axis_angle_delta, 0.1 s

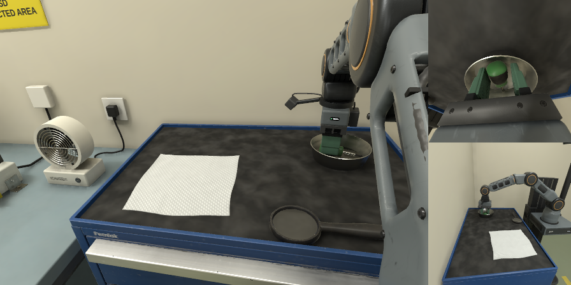R 28 -581 33, 0 0 -100, -19 -98 0, 42. Camera 163 5 343, 23 -86 -46, -97 -21 -8

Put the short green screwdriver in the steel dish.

position: 0.0 0.0 -0.1; rotation: 0.58 -0.81 -0.03 0.3; gripper: 4.7
